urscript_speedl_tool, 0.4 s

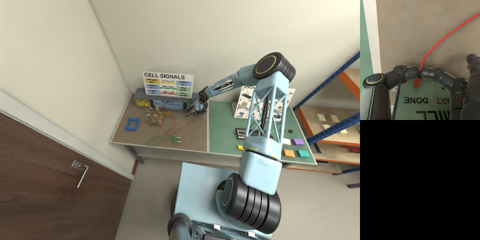R 162 970 710, -11 99 8, -99 -11 -4, 0, tips 0 -13 156, 30 104 171, 0 10 158, -30 104 172. Camera 1008, 0 84 55, 100 0 0

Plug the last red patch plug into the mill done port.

speedl(in_tool([-0.031, -0.006, 0.000, 0.00, 0.00, 0.00]), a=5)
rq_move(255)
set_thumb([0.000, 0.016, -0.010])
set_index([0.000, -0.015, 0.007])
set_middle([0.000, -0.022, -0.019])
set_ring([0.000, -0.013, 0.005])
